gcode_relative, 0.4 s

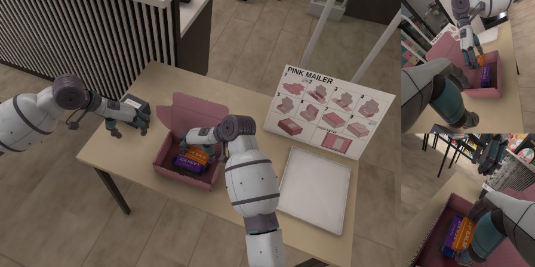R 752 -33 121, 0 3 -100, 4 100 3, 80, tips 22 6 153, 30 106 154, 6 106 154. L 692 203 201, 5 -7 -100, -55 83 -9, 66, tips 21 -15 153, 30 -101 154, 6 -101 155. Base. Camera 290 -219 993, 52 20 -83, 40 -92 3

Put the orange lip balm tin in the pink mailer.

T1 G91 G1 X-4.1 Y21.9 Z-49.4 A-0.1 B0.0 C3.7 S64.8
